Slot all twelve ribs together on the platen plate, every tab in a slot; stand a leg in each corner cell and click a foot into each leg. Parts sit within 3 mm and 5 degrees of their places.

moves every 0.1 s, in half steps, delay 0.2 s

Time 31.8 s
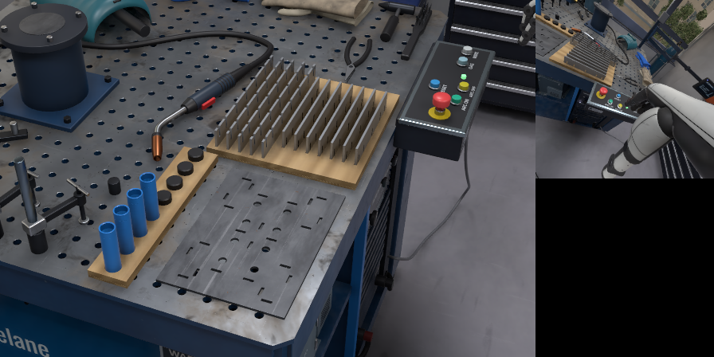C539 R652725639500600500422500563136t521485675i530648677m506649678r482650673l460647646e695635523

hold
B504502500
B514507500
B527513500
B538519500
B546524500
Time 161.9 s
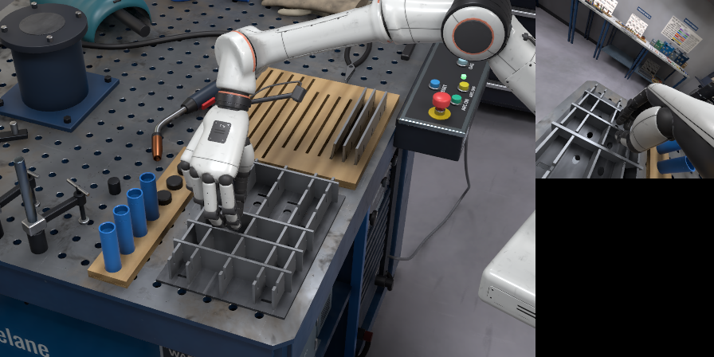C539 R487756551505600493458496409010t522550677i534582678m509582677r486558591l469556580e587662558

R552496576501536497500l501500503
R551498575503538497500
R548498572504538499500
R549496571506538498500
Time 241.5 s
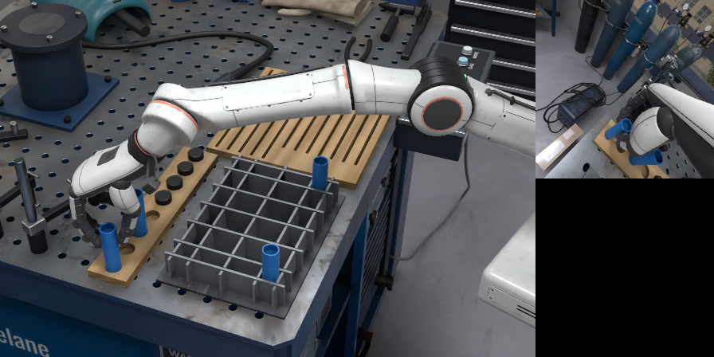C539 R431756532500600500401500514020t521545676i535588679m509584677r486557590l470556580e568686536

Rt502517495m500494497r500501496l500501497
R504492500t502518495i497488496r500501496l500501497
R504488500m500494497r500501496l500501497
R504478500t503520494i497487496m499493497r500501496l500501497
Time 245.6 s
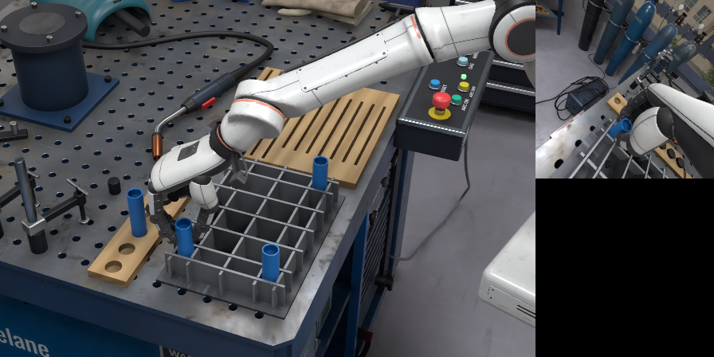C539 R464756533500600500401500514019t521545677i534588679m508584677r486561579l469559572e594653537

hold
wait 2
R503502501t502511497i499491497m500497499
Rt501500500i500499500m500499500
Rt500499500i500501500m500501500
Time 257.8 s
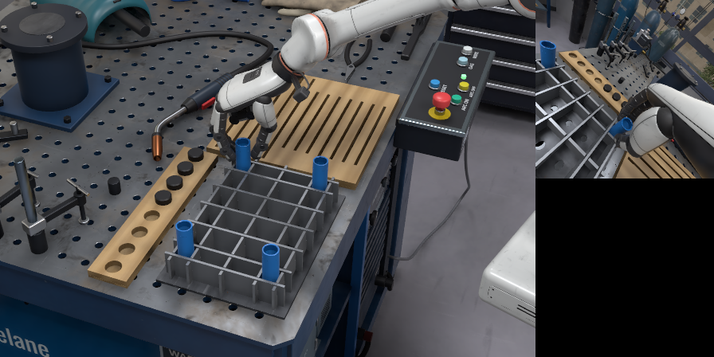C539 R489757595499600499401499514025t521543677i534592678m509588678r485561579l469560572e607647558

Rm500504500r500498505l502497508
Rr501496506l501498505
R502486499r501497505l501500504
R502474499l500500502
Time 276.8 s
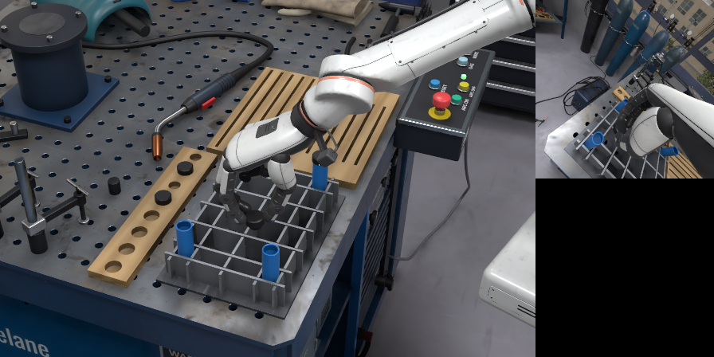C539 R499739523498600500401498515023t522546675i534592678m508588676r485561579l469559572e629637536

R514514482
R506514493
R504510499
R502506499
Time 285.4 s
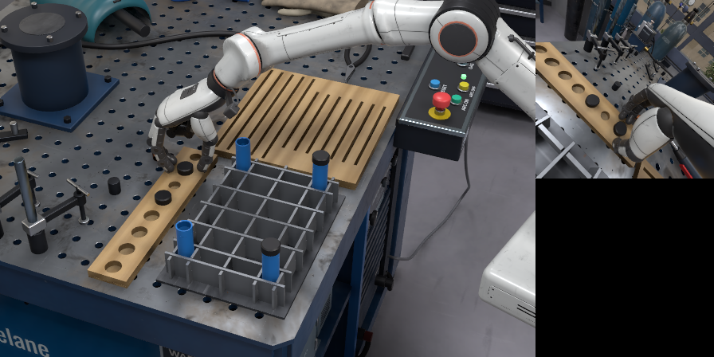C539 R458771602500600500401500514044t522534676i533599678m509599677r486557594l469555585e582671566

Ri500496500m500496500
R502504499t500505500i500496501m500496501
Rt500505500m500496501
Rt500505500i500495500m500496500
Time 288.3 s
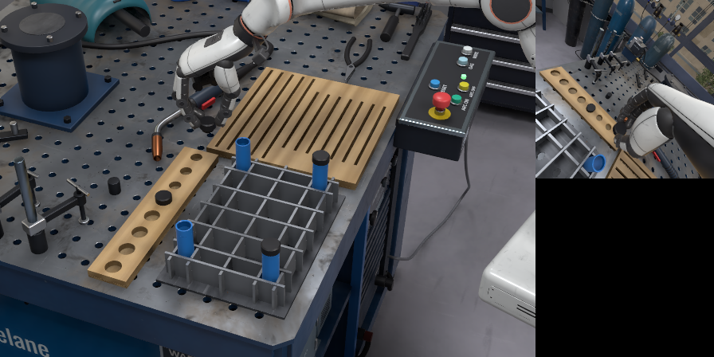C539 R476739597499600500401499514023t521543676i535589678m508586677r485561579l469560572e605648558

R539510491
R520514496
R508514499
R504510500
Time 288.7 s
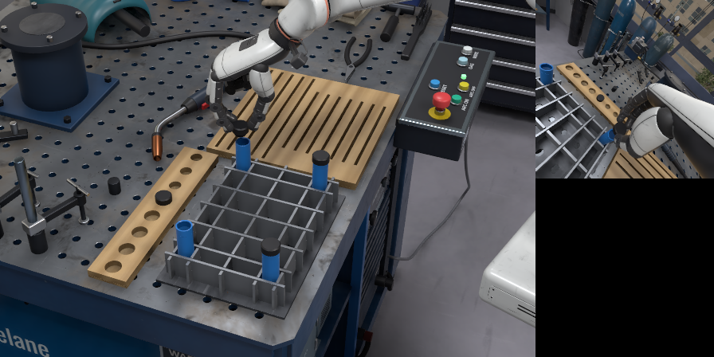C539 R488740594499600500401499514023t521543676i535589678m508586677r485561579l469560572e612644555

R504506499t505528491i496484495
hold
hold
R503498501
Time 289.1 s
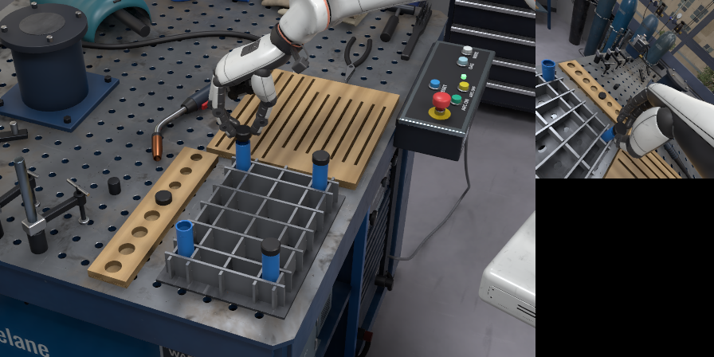C539 R489742594500600500401500514023t521543676i534589678m508586677r485561579l469560572e611644555

hold
hold
R501500502
R501502502
R501506502
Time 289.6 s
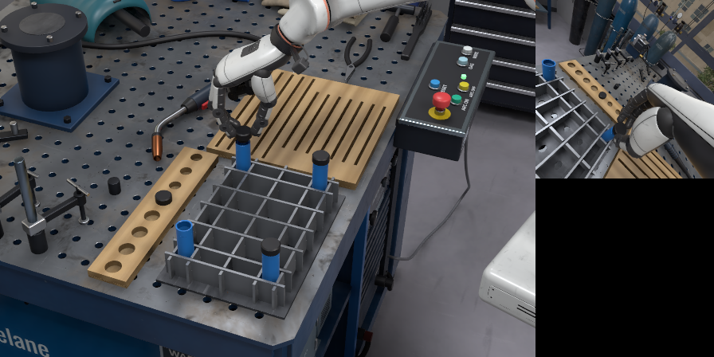C539 R489743594500600500401500514023t522543676i534589678m508586677r485561579l469560572e611645556

R502508499
R502510499
R502512499
R503512501
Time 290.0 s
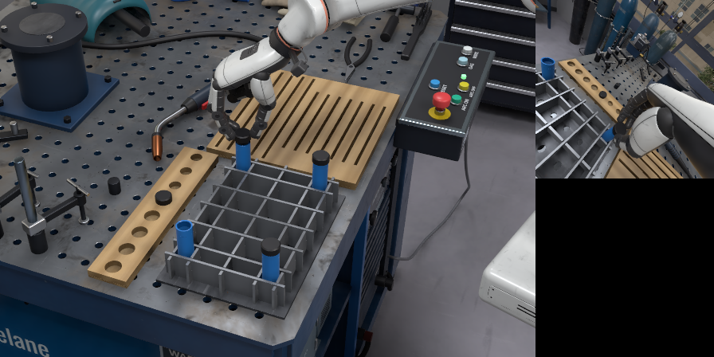C539 R488745595500600500401500514023t522543676i534589678m508586677r485561579l469560572e610645556

R504512500t503528491m500490496
R504514500
R504520500
R504522500
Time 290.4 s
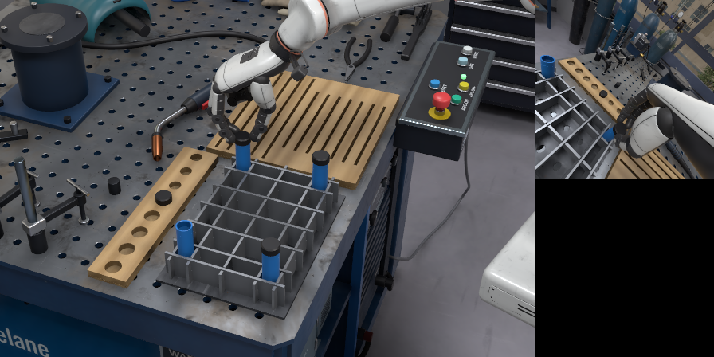C539 R488746595500600500401500514023t522543676i534589678m508586677r485561579l469560572e610645556

R504526499
Rt502527491i498485495m500489495
hold
hold
R504516499
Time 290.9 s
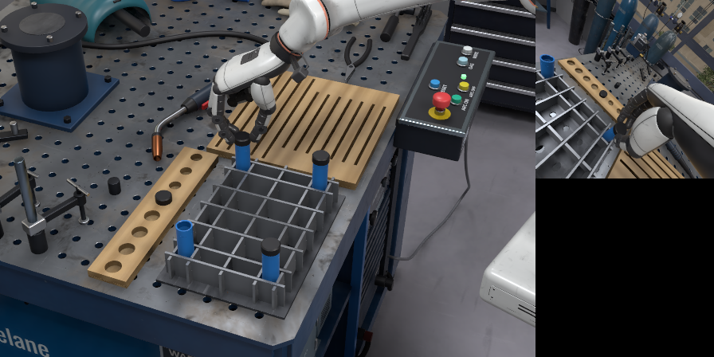C539 R488747595499600500401499514023t522543676i534589678m508585677r485561579l469560572e610645556

R504508499t502521494i498489497m500492497
R504506499t501507498i499496499m500497499
Rt500499500i500501500m500501500
Rt500499500i500501500m500501500
Rt500499500i500502500m500502500
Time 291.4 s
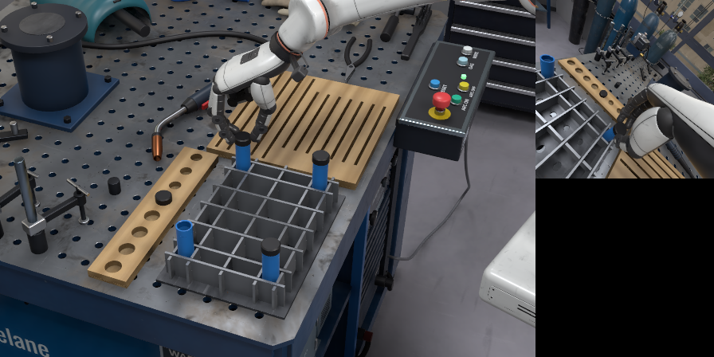C539 R488747595500600500401500514024t522542676i534589678m508586677r485561579l469560572e610645556

Rt500498500i500502500m500502500
Rt500495500i500506500m500508500r500499502l500499502
R503498501t500491500i500509500m500513501l501496504
Rt500494500i499507500m501511501r500499507l501497507
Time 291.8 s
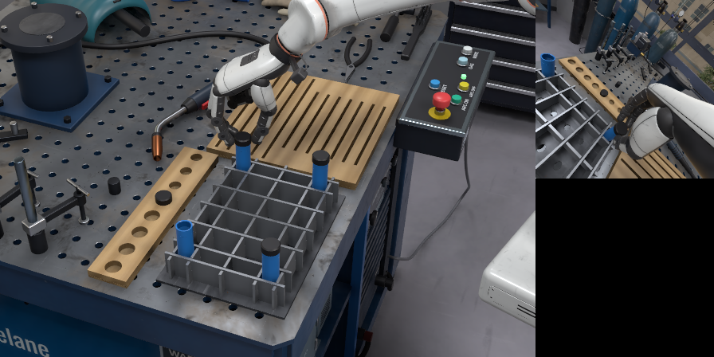C539 R488748595500600500401500514030t521539676i534592678m508588677r485561579l469560572e610646556

Rt500498500m501505501r500499505l502496505
R502494499r500498509l501499507
R502476499l501500505
R494456496r500499507l500501504
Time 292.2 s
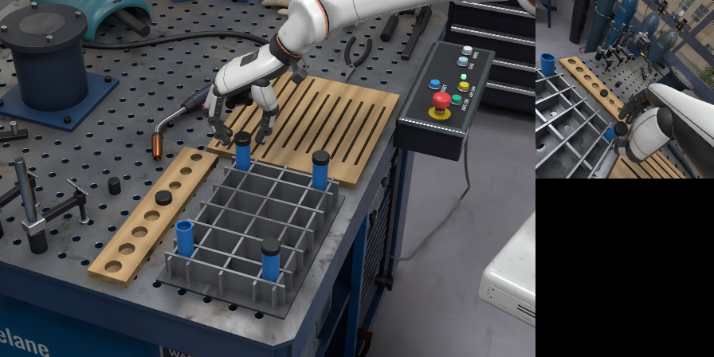C539 R488748595500600500401500514046t521533676i533600678m509600678r486559586l469555579e610646556

R466450485r500500503l501500502
R435460472r500500502l501500502
R413478464
R405492460
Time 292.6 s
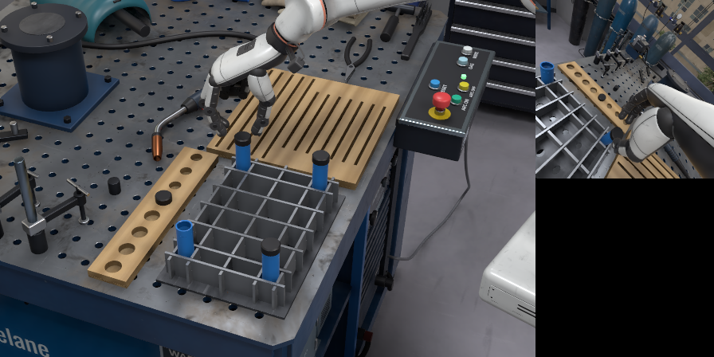C539 R483739592500600500401500514045t521533676i533600678m509599678r486558593l470555584e606647556

R402502459
R404510458
R415534465
R433562471501500504500
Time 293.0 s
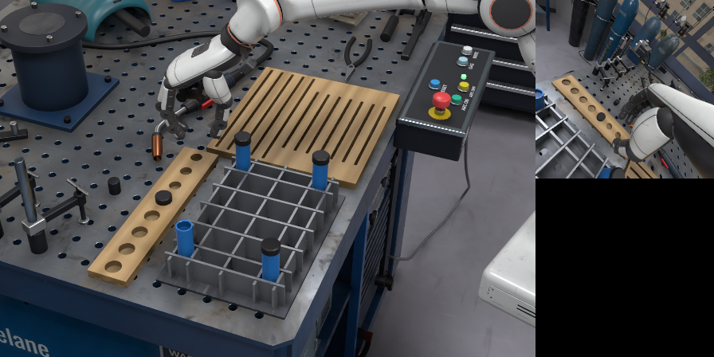C539 R462738584501600500401502514045t521533676i533600678m509599678r486558593l470556585e590658556

R461584483
R485588495
R500570500
R504548500
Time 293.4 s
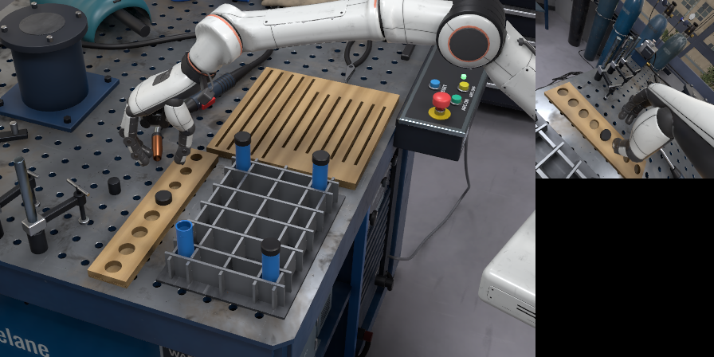C539 R449753578502600500401502514045t521533676i533600678m509599678r486558593l470556585e580669555

R504528500
R504518500
R503510501
R503506501
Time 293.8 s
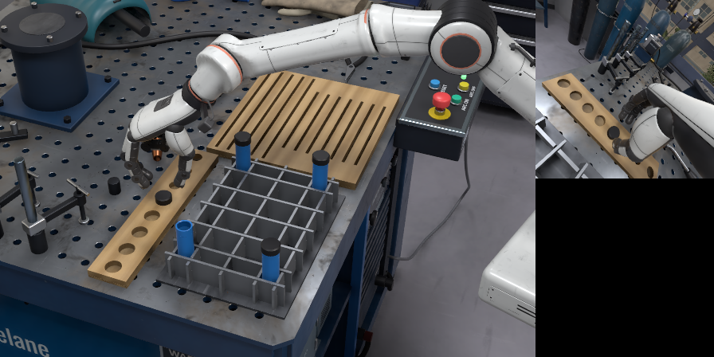C539 R449763578500600500401500514045t521533676i533600678m509599678r486558593l470556585e579671556

hold
hold
hold
R504514500
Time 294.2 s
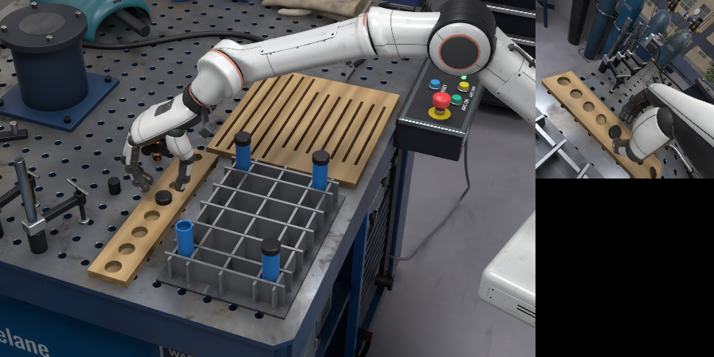C539 R449764578500600500401500514045t521533676i533600678m509599678r486558593l470556585e579671556

R504528500
R504534500
R503524501
R504516499
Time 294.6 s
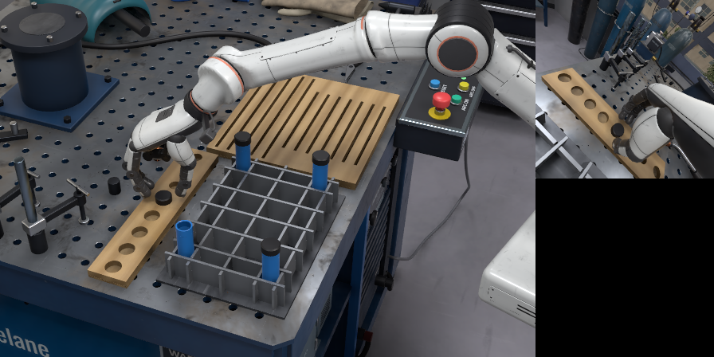C539 R449770578500600500401500514045t521533676i533600678m509599678r486558593l470556585e578672556

R504512499
hold
Rt500504500i501495500m500495500
hold
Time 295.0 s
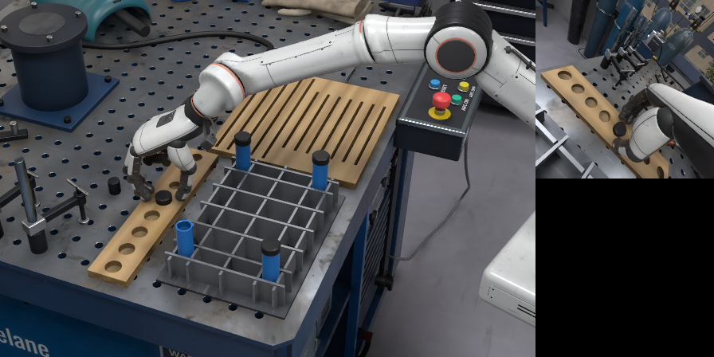C539 R449771578499600500401499514044t521533676i533599678m509599678r486558593l470556585e578673556

Rm500495500
Rt500506500i500495500m500495500
Ri499494500m500495500
Rt500506500m500495500
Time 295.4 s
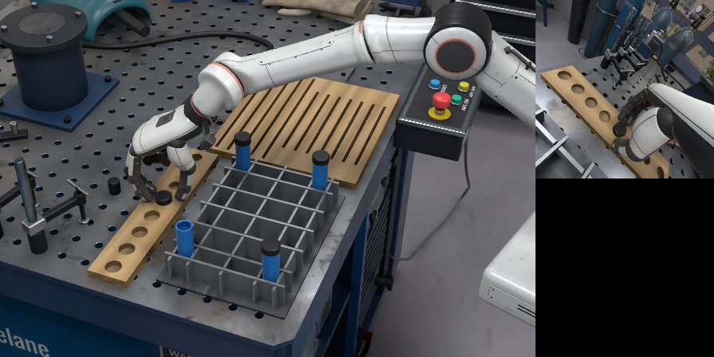C539 R449771578500600500401500514039t521534677i534595678m509593678r486558593l470556585e577673556

Rt500507500i500494500m500495500
Rt501507500i500494500m500495500
Rt501508500i500494500m500498500
Rt500509499i500499499m500500499
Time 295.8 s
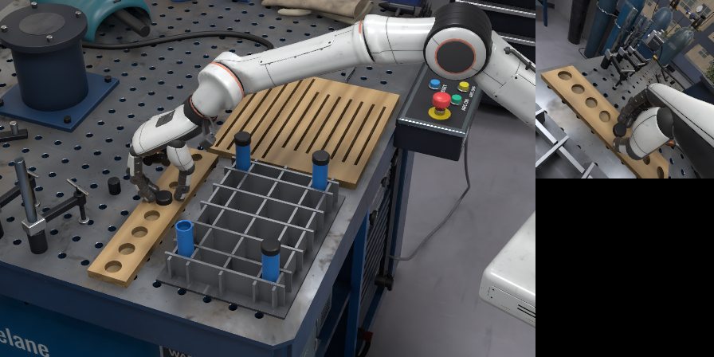C539 R449770578500600500401500514031t521536678i534590679m509588678r486558593l470556585e577673556

Rt500506499
R506514500t501514497i499492498m500493498r500500499l500500499
Rt502523493i498486496m499488496r500500496l500500496
Rt503531490i497482495m499484494l501500496
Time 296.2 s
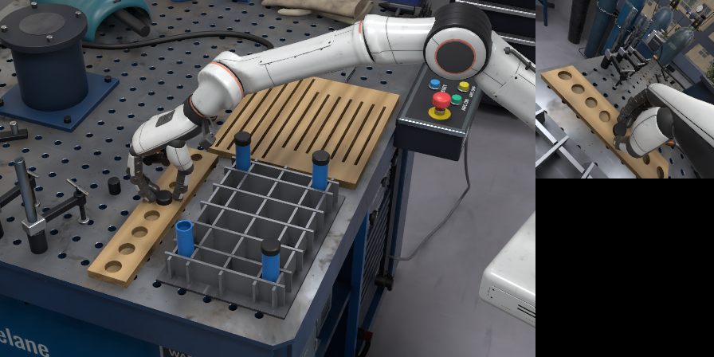C539 R449770578500600500401500514028t521540677i534589678m509588678r486558593l470556585e577673556

Rm499486494r500500496l501501496
Rr500500496l501501496
Rr500501496
Rr500501496l501501497
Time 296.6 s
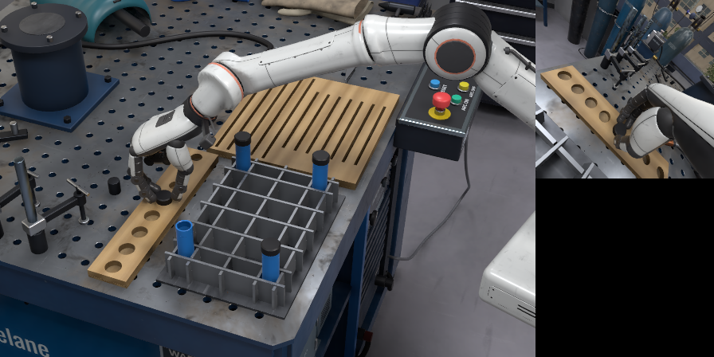C539 R449771578500600500401500514024t521541677i534587678m509585678r486557588l470556579e577673556

Rr500501496l500501497
R506510500
R506506500r500501496l500501497
R506496500
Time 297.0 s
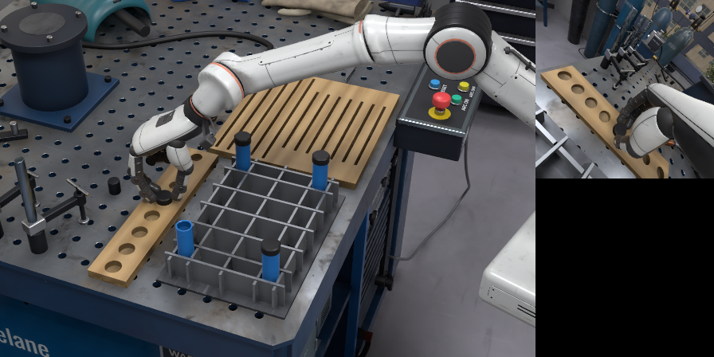C539 R449771578500600500401500514024t521541677i534587678m509585678r486558583l470558575e577673556

R506484500
R504462500r499502498l500501498
R503436501
R503418497
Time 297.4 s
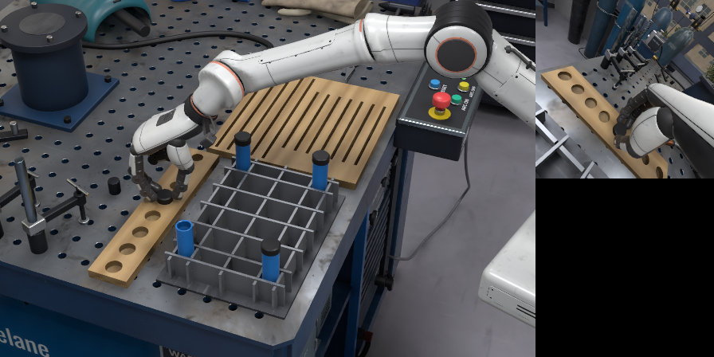C539 R449767578500600500401500514024t521541677i534587678m509585678r486559581l469559573e579671556

R505406491
R509404475
R518412452
R526434430
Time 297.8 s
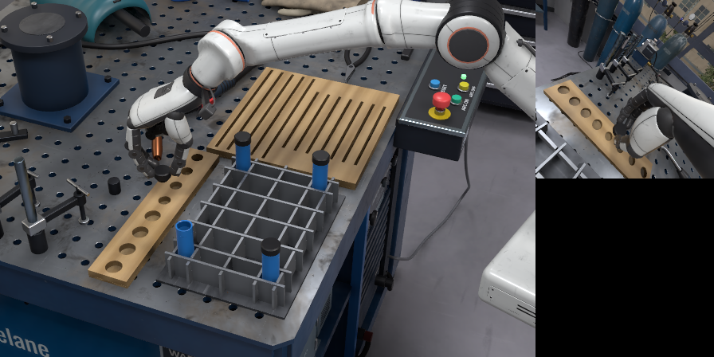C539 R450749576499600500401499514024t521541677i534587678m509585678r486561580l469559572e583665554

R532462412
R535482403
R538492399
R535494404
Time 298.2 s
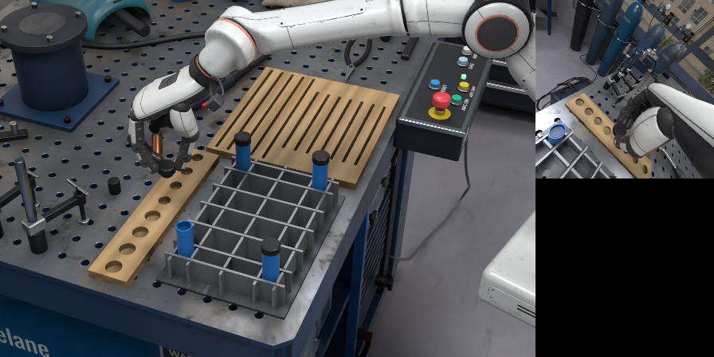C539 R456739558499600500401499514024t521541677i534587678m509585678r486561580l469559572e591656546

R534496407
R529498422
R524502441
R516508464
